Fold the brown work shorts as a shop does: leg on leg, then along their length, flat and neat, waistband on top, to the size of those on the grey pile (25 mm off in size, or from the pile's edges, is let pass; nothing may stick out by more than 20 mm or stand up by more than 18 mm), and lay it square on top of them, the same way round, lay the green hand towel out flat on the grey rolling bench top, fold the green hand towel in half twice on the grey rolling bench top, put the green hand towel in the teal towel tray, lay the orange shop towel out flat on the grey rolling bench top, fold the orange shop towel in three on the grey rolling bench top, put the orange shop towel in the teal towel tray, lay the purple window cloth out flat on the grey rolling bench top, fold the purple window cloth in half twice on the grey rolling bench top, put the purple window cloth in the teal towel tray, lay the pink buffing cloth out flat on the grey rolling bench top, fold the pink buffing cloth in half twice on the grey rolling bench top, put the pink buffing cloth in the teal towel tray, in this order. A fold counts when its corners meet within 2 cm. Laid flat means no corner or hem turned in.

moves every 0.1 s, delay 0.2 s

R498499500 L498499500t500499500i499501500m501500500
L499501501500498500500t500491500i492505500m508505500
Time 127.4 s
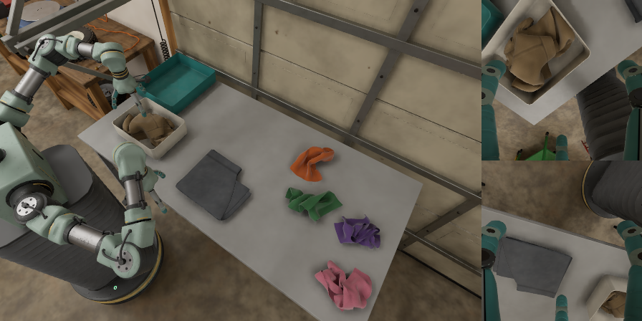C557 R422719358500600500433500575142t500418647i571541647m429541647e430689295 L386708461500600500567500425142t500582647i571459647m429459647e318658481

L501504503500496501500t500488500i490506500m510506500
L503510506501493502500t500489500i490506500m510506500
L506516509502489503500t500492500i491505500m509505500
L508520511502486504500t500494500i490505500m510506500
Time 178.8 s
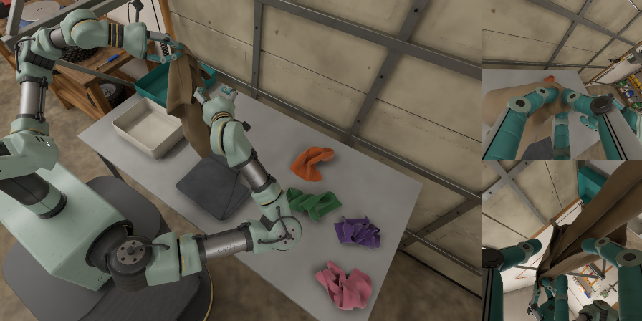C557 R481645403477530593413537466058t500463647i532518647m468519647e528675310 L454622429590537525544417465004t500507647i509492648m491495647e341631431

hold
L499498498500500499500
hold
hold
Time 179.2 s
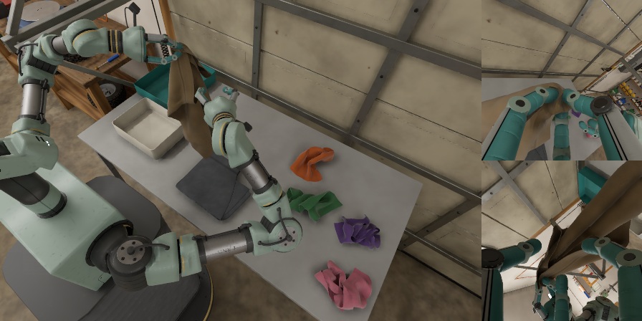C557 R482645402477530593413537466058t500463647i532518647m468519647e528675309 L454621429592528526536414464004t500507647i509492648m491495647e339635432

hold
hold
hold
hold
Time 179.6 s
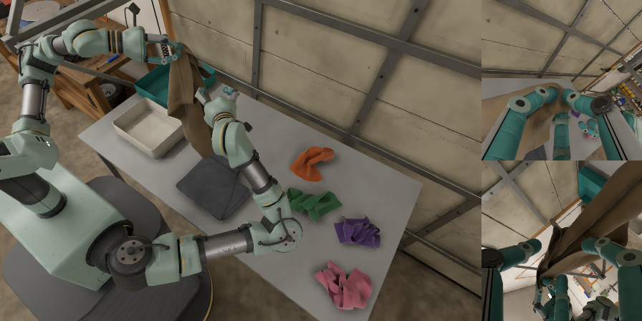C557 R482645402477530593413537466058t500463647i532518647m468519647e528675309 L454621429592528526536414464004t500507647i509492648m491495647e339635432

hold
hold
hold
hold
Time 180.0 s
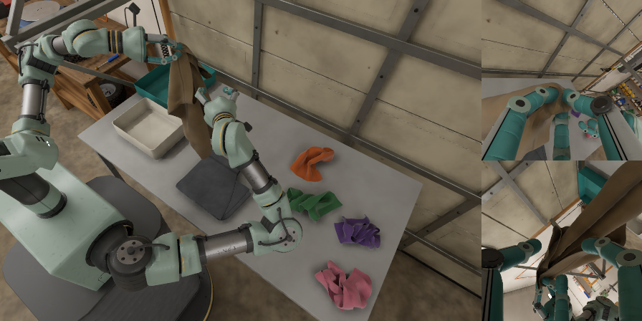C557 R482645402477530593413537466058t500463647i532518647m468519647e528675309 L454621429592528526536414464004t500507647i509492648m491495647e339635432

hold
hold
hold
hold
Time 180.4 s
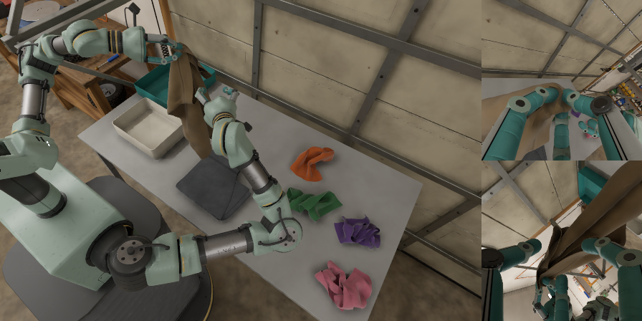C557 R482645402477530593413537466058t500463647i532518647m468519647e528675309 L454621429592528526536414464004t500507647i509492648m491495647e339635432

hold
hold
hold
hold
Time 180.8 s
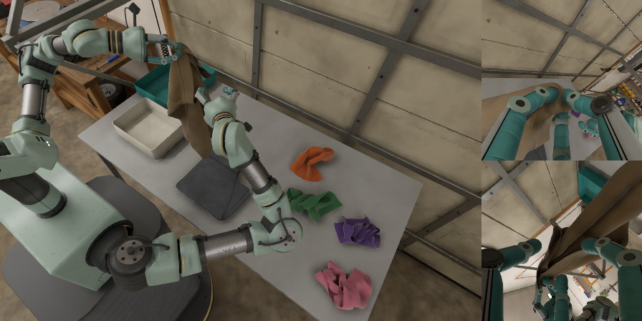C557 R482645402477530593413537466058t500463647i532518647m468519647e528675309 L454621429592528526536414464004t500507647i509492648m491495647e339635432

hold
hold
hold
hold
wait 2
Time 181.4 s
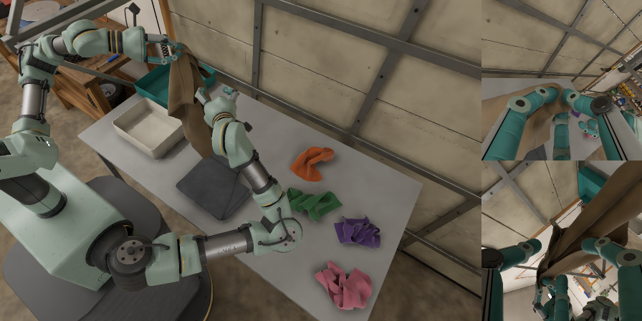C557 R482645402477530593413537466058t500463647i532518647m468519647e528675309 L454621429592528526536414464004t500507647i509492648m491495647e339635432

hold
hold
hold
hold
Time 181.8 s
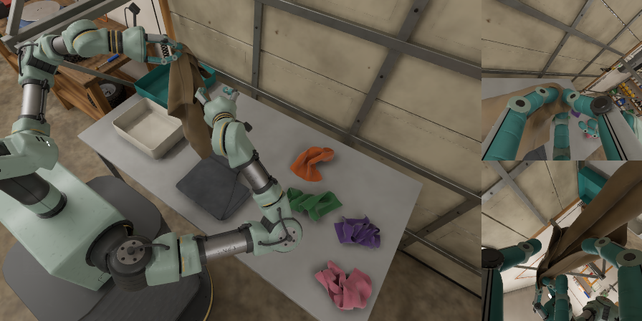C557 R482645402477530593413537466058t500463647i532518647m468519647e528675309 L454621429592528526536414464004t500507647i509492648m491495647e339635432

hold
R498499501499500502500t500501500i498499500m502499500
R498500505498499505500t500507498i490495497m509495497
R498500510497499509500t500503500i498499500m502499500
R498500514497499512500t500508498i490494497m510494497
R498500517496499515500t500498501i503502501m497502501
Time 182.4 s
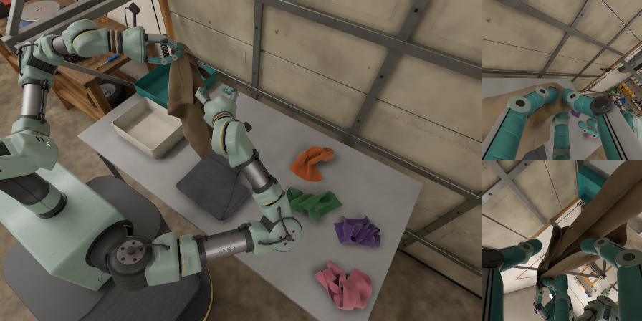C557 R482645404475531592412533465049t500466646i527516646m472516646e527676311 L454621429592528526536414464004t500507647i509492648m491495647e339635432

R497500518496498516500
R497501519496498517500
R497501518496498517500
R498501519495498517500
